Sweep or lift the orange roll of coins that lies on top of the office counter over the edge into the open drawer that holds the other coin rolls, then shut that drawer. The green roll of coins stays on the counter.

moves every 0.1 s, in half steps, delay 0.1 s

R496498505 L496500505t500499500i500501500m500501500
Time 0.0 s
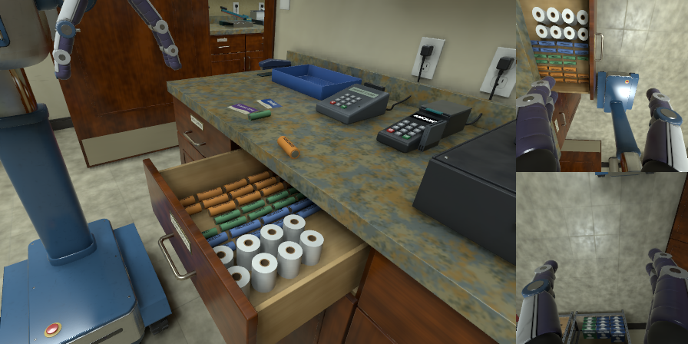C531 R373568275500600500584500555126t500425646i512574647m488574647e333464336 L452524360500600500416500445126t500575645i512426647m488426647e409428426

R499496502 L509500510500502500500t500488500i500512500m500512500
L529506519501504503500
L551516529505506504500t500489500i500511500m500511500
L569522539505508504500t500492499i500511499m500511499
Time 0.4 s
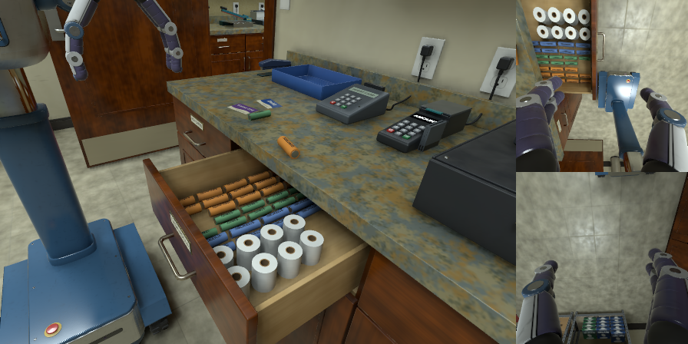C531 R373567275500600500584500555126t500425646i512574647m488574647e333465336 L456525362499600501415499447110t500564646i512437647m488437647e412429427

L579526545503510503500t500494500i500511500m500511500
L587528552504510501500t500494500i500511500m500511500
L592530556504510501500t500494500i500512500m500512500
L596530558503508499500t500493500i500512500m500512500
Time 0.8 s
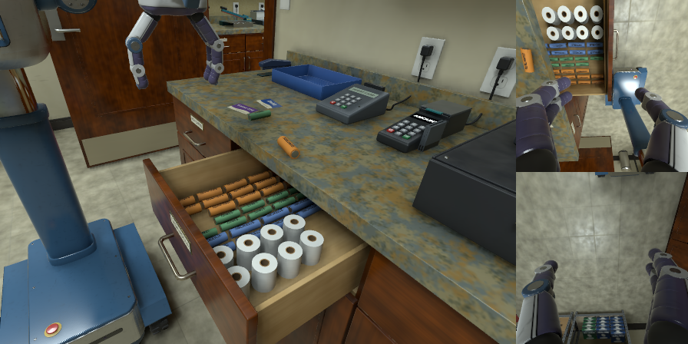C531 R374567275500600500584500555126t500425646i512574647m488574647e333465336 L472531371496600504412498453091t500557646i512449647m488449647e428435432

L596530560501506498500t500492500i500512500m500512500
L595530561501506498500t500492500i500512500m500512500
L593530561499506496500t500491500i500511500m500511500
L591532560500506494500t500491500i500505500m500505500
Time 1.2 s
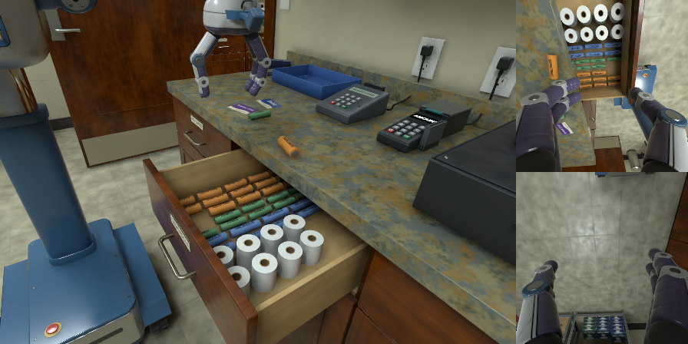C531 R374567275500600500584500555126t500425646i512574647m488574647e333465336 L492537381495600504410497457068t500548646i512463647m488463647e443444439

L589536559498504493500t500491500i500505500m500505500
R496498505 L582540557498504493500t500489500
L570544553498504493500t500497499i500504499m500504499
L559550549498506495500t500486497i500513497m500513497
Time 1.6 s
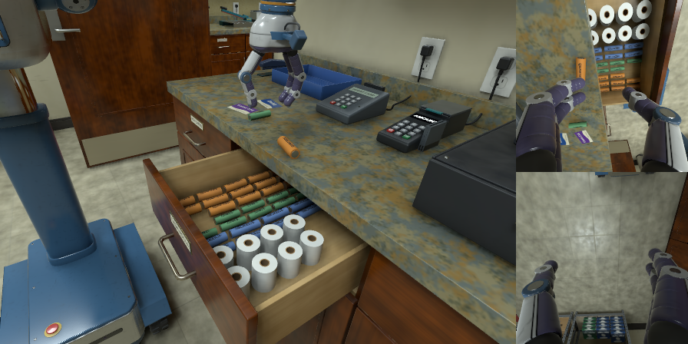C531 R373567275500600500584500555126t500425646i512574647m488574647e333465336 L510546391498600502408499461051t500537646i512469647m488469647e452454445

L545552541499506496500t500495499i500504499m500504499
L531552532499506497500t500485497i500509498m500509498
L517538523498506499500t500502502i500493502m500493502
hold
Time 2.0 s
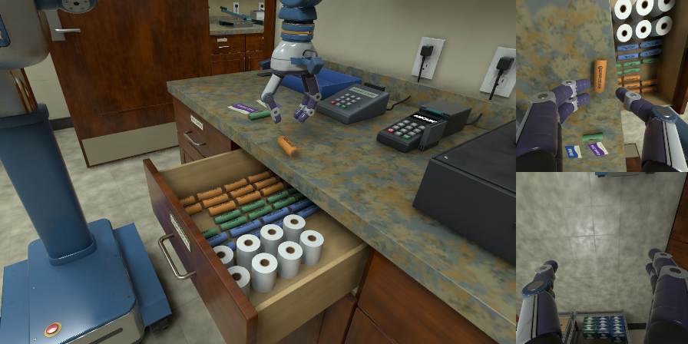C531 R373567275500600500584500555126t500425646i512574647m488574647e333465336 L519557397499600501406499465032t500526644i512477645m488477645e458462445

Lt500507502
L495494509501498498500
Lt500498500i500501500m500501500
L495510509t500496499i500503499m500503499
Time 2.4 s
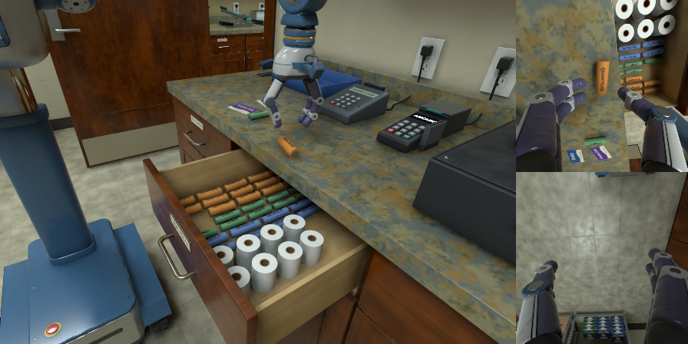C531 R373567275500600500584500555126t500425646i512574647m488574647e333465336 L520558397500600500406500466045t500532646i512469647m488469647e458464445

L495532509t500491498i500507499m500507499
L494554511t500497499i500503499m500503499
L496562511t500493498i500506499m500506499
L497554509t500497501i500504500m500504500
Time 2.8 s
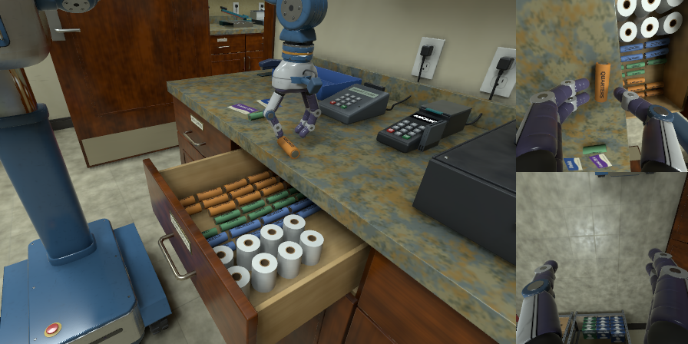C531 R373567275500600500584500555126t500425646i512574647m488574647e333465336 L520566397499600500406499466034t500525644i512474646m488474646e459467443

L497534509501500498500i500503501m500503501
L495516509t500499502i500503501m500503501
Lt500497501i500504501m500504501
Lt500496500i500505500m500505500
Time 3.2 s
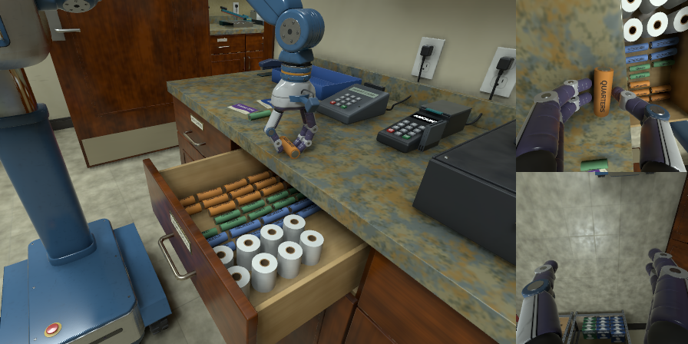C531 R373567275500600500584500555126t500425646i512574647m488574647e333465336 L520574397500600500406500467027t500522645i512478647m488478647e460471441

Lt500495500i500505500m500505500
Lt500499500i500506500m500506500
Lt500490497i500507498m500507498
Lt500478490i500516493m500516493
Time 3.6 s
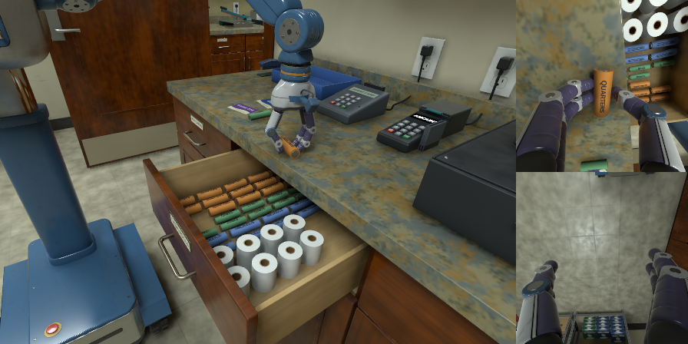C531 R373567275500600500584500555126t500425646i512574647m488574647e333465336 L520573397500600500406500467022t500521646i512482647m488482647e460471441

Lt500467482i500523489m500523489
Li500524489m500524489
L493494513t500468483i500525489m500525489
hold
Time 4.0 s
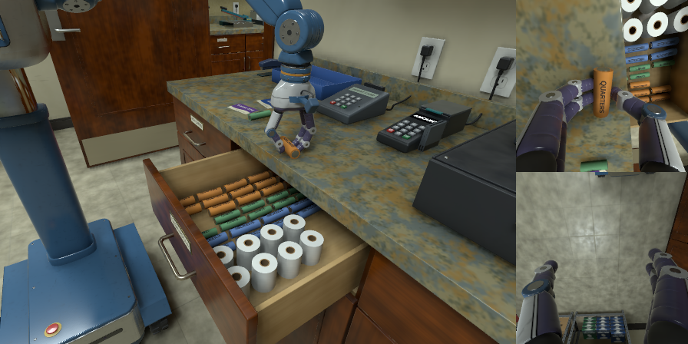C531 R374567275500600500584500555126t500425646i512574647m488574647e333465336 L520574397500600500406500467019t500518645i512483646m488483646e461471441

hold
hold
L494480511
L492464510
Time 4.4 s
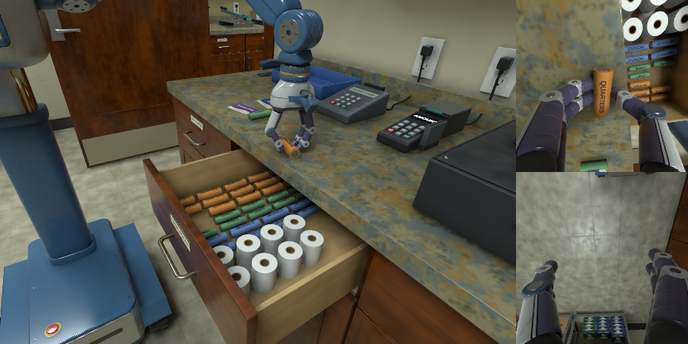C531 R374567275500600500584500555126t500425646i512574647m488574647e333465336 L520574398500600500406500467019t500518645i512483646m488483646e461471441

L487446512
L482438515
L480444514
L481458512
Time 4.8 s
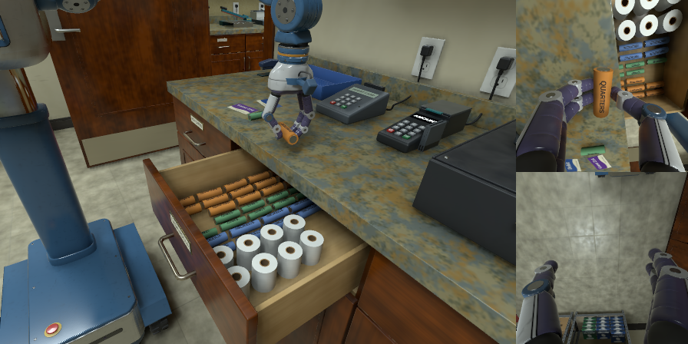C531 R373567275500600500584500555126t500425646i512574647m488574647e333465336 L518564398500600500406500467019t500518645i512483646m488483646e459466445

L488476511
hold
L496496511
hold
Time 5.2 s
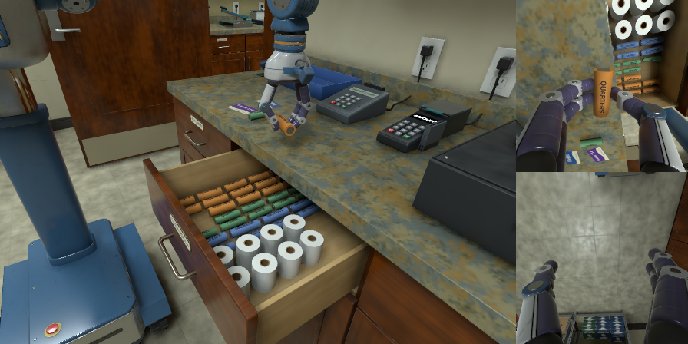C531 R374568275500600500584500555126t500425646i512574647m488574647e333465336 L516560398500600500406500467019t500518645i512483646m488483646e458462448

L492494512502502501500
L481494512503512503500
L468494512505526504500
L455498512507538505500
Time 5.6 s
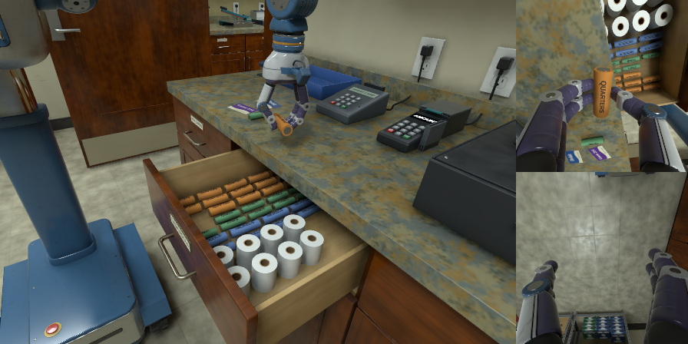C531 R374567275500600500584500555126t500425646i512574647m488574647e333465336 L514560398499600501404499473019t500518645i512483646m488483646e458462448

L445498512508548507500
L436500513507554509500
L431504514507556511500
L424514516506558513500
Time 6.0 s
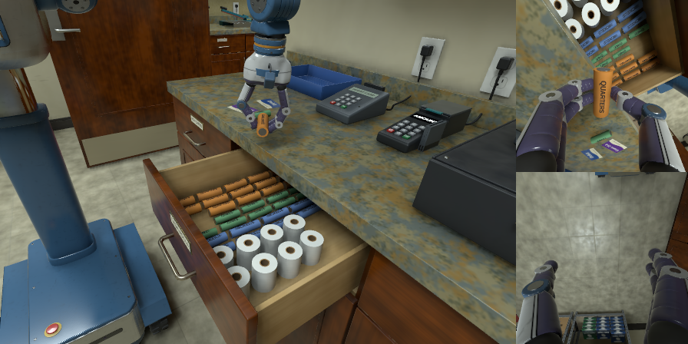C531 R373567275500600500584500555126t500425646i512574647m488574647e333465336 L503561399495600507400495508019t500518645i512483646m488483646e456459449

L420526516507560515500
L421542519505558515500
L424558522505556517500
L434576523502554513500
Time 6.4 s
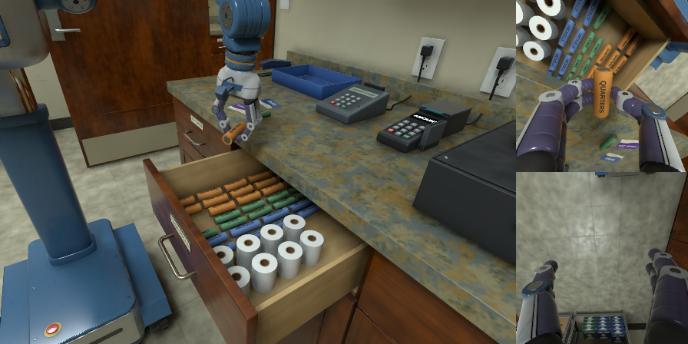C531 R373567275500600500584500555126t500425646i512574647m488574647e333465336 L487569401490599514414485548019t500518645i512483646m488483646e455457447

L450586522497548509500
L464598523494544506500
L477602522492538504500
L487602519492528499500
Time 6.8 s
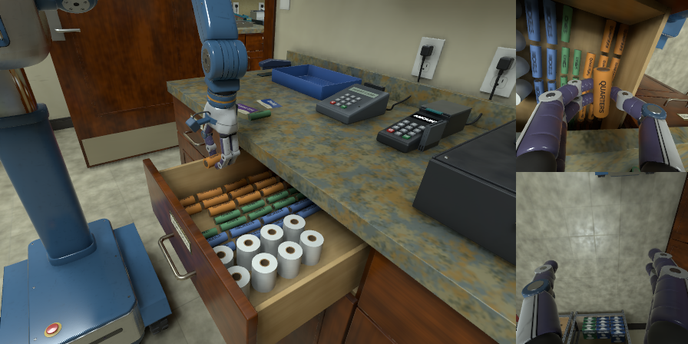C531 R373567275500600500584500555126t500425646i512574647m488574647e333465336 L478588404489598516436481575019t500518645i512483646m488482646e457463441

L492600516492518497500
L495584515495508496500
L496564511497502497500
L497542509
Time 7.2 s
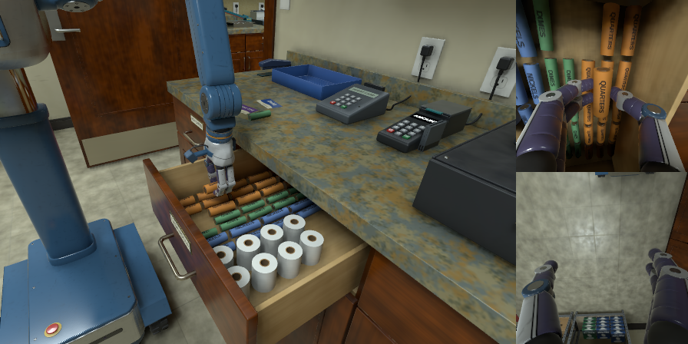C531 R374568275500600500584500555126t500425646i512574647m488574647e333464336 L477609405491599513446484582019t500518645i512482646m488482647e459476432

L497528508499500497500
L497512508
hold
hold
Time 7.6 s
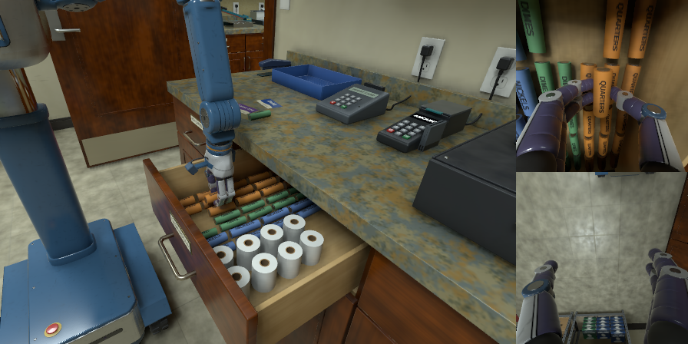C531 R374567275500600500584500555126t500425646i512574647m488574647e333465336 L477615405492599512446485583019t500518645i512482646m488482647e459482427

hold
hold
hold
L499492508
